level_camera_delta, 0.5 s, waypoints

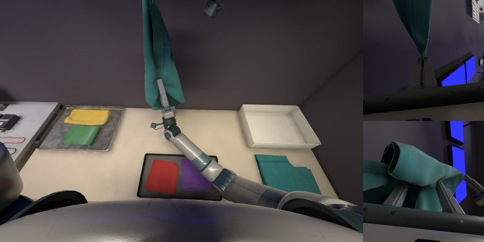R -106 409 499, -23 -72 66, 23 -70 -68, 67. L -79 55 507, -73 21 65, -67 0 -74, 3. Base. Camera 848, 0 82 57, 100 0 0

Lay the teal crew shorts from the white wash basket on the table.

R502497497500500500476 L500500500500500500498 B500499500
